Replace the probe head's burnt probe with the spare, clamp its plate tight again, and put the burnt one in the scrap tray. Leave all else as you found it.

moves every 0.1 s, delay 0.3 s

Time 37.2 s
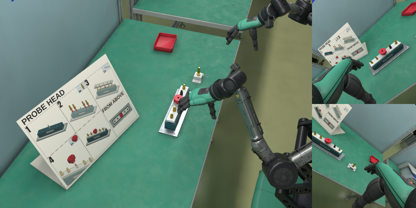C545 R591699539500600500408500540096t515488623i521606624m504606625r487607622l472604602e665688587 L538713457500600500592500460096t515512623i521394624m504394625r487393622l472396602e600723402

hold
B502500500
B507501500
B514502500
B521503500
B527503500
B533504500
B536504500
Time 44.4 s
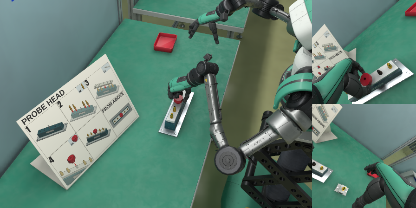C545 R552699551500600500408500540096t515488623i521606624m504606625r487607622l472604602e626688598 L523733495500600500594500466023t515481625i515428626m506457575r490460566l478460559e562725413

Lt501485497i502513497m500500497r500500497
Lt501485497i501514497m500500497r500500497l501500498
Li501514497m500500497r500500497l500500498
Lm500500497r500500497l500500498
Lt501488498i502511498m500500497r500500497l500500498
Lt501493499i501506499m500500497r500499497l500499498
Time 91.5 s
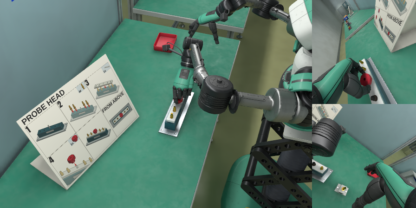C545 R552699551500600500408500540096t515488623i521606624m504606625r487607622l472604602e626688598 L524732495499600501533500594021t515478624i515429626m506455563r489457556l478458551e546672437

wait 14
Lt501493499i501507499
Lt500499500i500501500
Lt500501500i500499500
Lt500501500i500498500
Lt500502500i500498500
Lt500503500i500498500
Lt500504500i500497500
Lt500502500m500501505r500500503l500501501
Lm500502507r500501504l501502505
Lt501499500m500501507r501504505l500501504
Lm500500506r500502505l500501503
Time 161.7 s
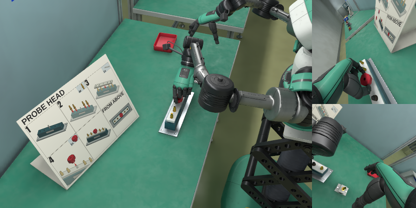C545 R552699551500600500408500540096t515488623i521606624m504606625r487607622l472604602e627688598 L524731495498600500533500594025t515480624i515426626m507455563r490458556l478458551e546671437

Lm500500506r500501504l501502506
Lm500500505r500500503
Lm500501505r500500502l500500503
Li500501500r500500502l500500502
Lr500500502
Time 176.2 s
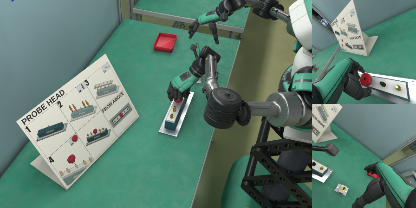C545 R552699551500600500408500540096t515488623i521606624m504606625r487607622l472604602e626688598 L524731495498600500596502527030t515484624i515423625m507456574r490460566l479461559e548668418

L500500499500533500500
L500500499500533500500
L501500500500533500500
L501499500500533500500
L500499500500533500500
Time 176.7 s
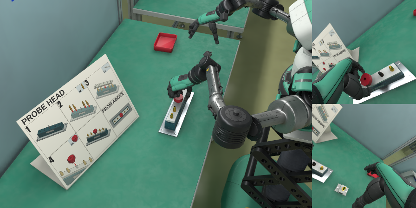C545 R552699551500600500408500540096t515488623i521606624m504606625r487607622l472604602e626688598 L524731495498600500595502469030t515484624i515423625m507456574r490460566l479461559e553671403

L499500499500533500500
L499500499500532500500
L500500500500531500500
L500500500500531500500
L499500500500530500500
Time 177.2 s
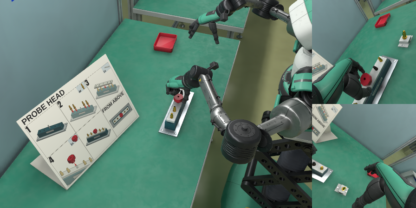C545 R552699551500600500408500540096t515488623i521606624m504606625r487607622l472604602e626688598 L524731495498600500563501422030t515484624i515423625m507456574r490460566l479461559e558674393

L499500500500530500500
L500499500500530500500
L500500500500531500500
L500500499499532500500
L501500500499533500500
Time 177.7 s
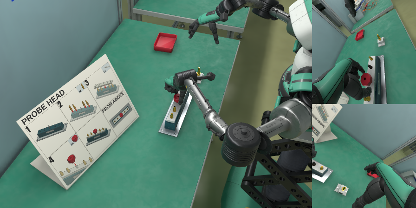C545 R552699551500600500408500540096t515488623i521606624m504606625r487607622l472604602e626688598 L523731495498600501516501401030t515484624i515423625m507456574r490460566l479461559e558677392

L501499500500525500500
hold
L500500500500503500500
hold
hold
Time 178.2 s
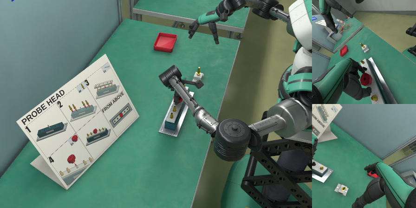C545 R552699551500600500408500540096t515488623i521606624m504606625r487607622l472604602e626688598 L524731495499600501468501405030t515484624i515423625m507456574r490460566l479461559e554680399

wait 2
Lt500496500i500504500
L501499500t500495500i500505500
Lt500495500i500505500
Lt500496500i500505500
Lt500501500i500505500
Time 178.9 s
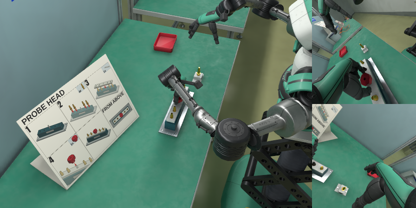C545 R552699551500600500408500540096t515488623i521606624m504606625r487607622l472604602e626688598 L524731495499600501467500406027t515482624i515425625m507456574r490460566l479461559e554680400

Lt501498499i501503499
Lt501493499i501507498m500500498r500500498l500500499
Lt501488498i501511497m500500497r500500497l500500497
Li501511498m500500497r500500497
Li501511498m500500497r500500497l501499497
Lm500500497r500500497
Lm500500497r500500497l501499498
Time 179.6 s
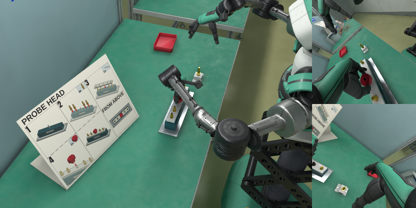C545 R552699551500600500408500540096t515488623i521606624m504606625r487607622l472604602e626688598 L524731495499600501467500406021t515478624i515429625m507456572r490460564l479461557e554680400

Lm500500497r500500497l500500498
hold
Lm500500497r500499497l500500498
hold
Lm500500497l500499498
hold
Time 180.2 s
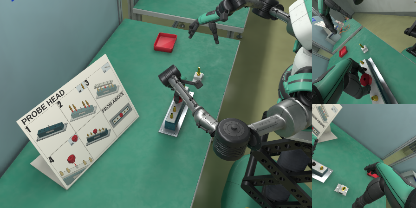C545 R552699551500600500408500540096t515488623i521606624m504606625r487607622l472604602e626688598 L524731495499600501467500406021t515478624i515429625m507456567r490460559l479460553e554680400

L499500499500489500500m500499498r500499499l500499499
L499500499500474500500
L500500499500464500500
L500499500501463500500r499499499
L500499500501466500500
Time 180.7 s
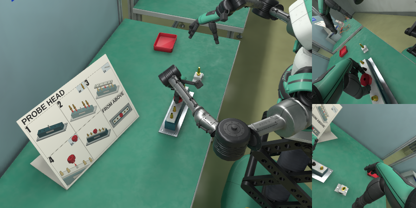C545 R552699551500600500408500540096t515488623i521606624m504606625r487607622l472604602e626688598 L524731495499600501476500403021t515478624i515429625m507455563r490458557l478458551e555680397

L500500500501469500500
L500500500501471500500
L500499500500472500500
L500500500500468500500
L500500500500462500500
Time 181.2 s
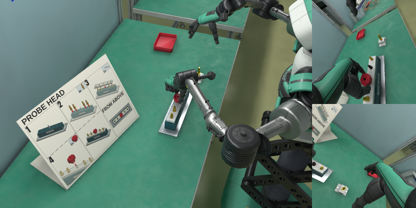C545 R552699551500600500408500540096t515488623i521606624m504606625r487607622l472604602e626688598 L524731495499600501529501404021t515478624i515429625m507455563r490457556l478458551e558678392

L500500500501459500500
L500499500501459500500
L500499500501461500500
L500500500500463500500
L500500500500464500500
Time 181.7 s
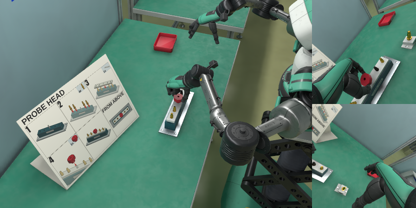C545 R552699551500600500408500540096t515488623i521606624m504606625r487607622l472604602e626688598 L524731495499600501581502442021t515478624i515429625m507455563r490457556l478458551e556677396

L500499500500463500500
L500499499500462500500
L500500500500462500500
L501500500500465500500
L501500500500470500500
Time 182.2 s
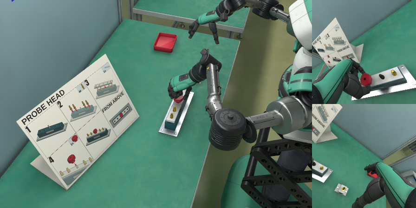C545 R552699551500600500408500540096t515488623i521606624m504606625r487607622l472604602e626688598 L524731495498600501600502496021t515478624i515429625m507455563r490457556l478458551e550677407

L500500500500474500500
L500500500500475500500
L500499500500475499500
L500500499500473499500
L500500500500471500500
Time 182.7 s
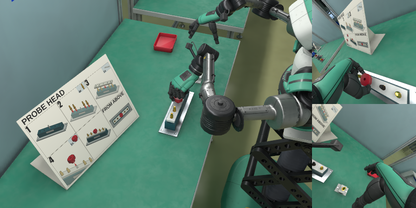C545 R552699551500600500408500540096t515488623i521606624m504606625r487607622l472604602e626688598 L524731495498600501586501550021t515478624i515429625m507455563r490457556l478458551e546678422

L500499500500469500500
L501499500500468500500
L500499500500475500500
L500499500500487500500
hold
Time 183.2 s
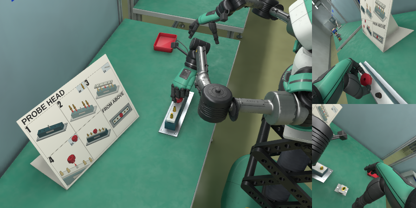C545 R552699551500600500408500540096t515488623i521606624m504606625r487607622l472604602e626688598 L524731495498600500553501585021t515478624i515429625m507455563r490457556l478458551e546675433

hold
L500499500500500500500
hold
L500499500e501494501
hold
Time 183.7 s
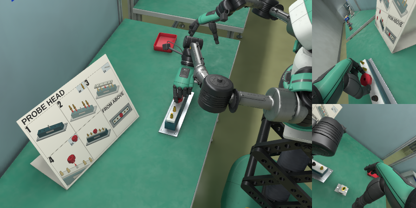C545 R552699551500600500408500540096t515488623i521606624m504606625r487607622l472604602e626688598 L524730495498600500532501595021t515478624i515429625m507455563r490457556l478458551e546671437

L501498500
Le501495501
L500498500
L500498500e501494502
Le501495501
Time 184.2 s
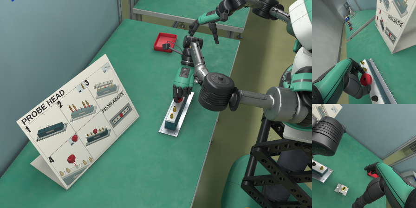C545 R552699551500600500408500540096t515488623i521606624m504606625r487607622l472604602e626688598 L524730495498600500532501595021t515478624i515429625m507455563r490457556l478458551e547669437

hold
L500498500e502492501
L501498500e502492501
Le502492502
hold
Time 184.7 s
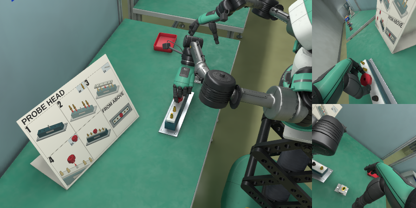C545 R552699551500600500408500540096t515488623i521606624m504606625r487607622l472604602e626688598 L524730495498600500532501595021t515478624i515429625m507455563r490457556l478458551e547667438

hold
Lt499490498r500499500
hold
hold
hold
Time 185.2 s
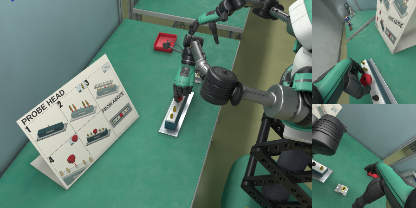C545 R552699551500600500408500540096t515488623i521606624m504606625r487607622l472604602e626688598 L524729495498600500532501595021t515478624i515429625m507455563r490457556l478458551e548664438

hold
hold
L500497500t502479495i504522494m500500502r500501501l501501501
L500494500t504464487i506536485e502493499
L500491500t505457481i507542479m500500501e502488501
L500490500m500500499r500499499l500499500e504487502
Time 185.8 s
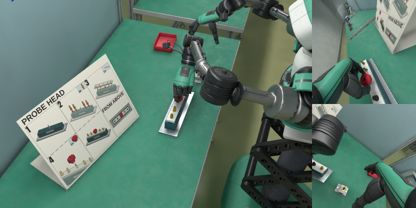C545 R552699551500600500408500540096t515488623i521606624m504606625r487607622l472604602e626688598 L524729495498600500532501595021t514478624i515430625m507455563r490457556l478458551e548664438

L501490500t506456481i506543478e504488502
L501489500t507457481i507543478e504488502
L501491500l500500499e504489502
L500492499e503492499
Le502495500
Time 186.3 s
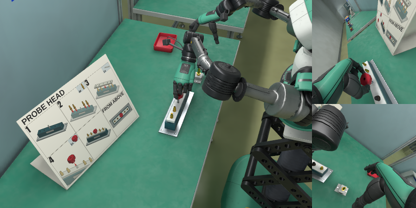C545 R552699551500600500408500540096t515488623i521606624m504606625r487607622l472604602e627688598 L524725495498600500532501595019t513476624i516430625m507455563r490457556l478458551e549660439

hold
hold
hold
L500498497500502500500
L499496494500505500500e503491494
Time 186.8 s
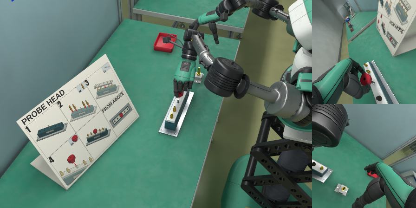C545 R552699551500600500408500540096t515488623i521606624m504606625r487607622l472604602e626688598 L524723494498600500532501595019t514476624i515430625m507455563r490457556l478458551e550656439

L498494491500507500500e505487489
L499493489500509500500e505487487
L499495486500510500500e504491483
L497494485500511500500
L497498482500511500500
L497499481500513500500
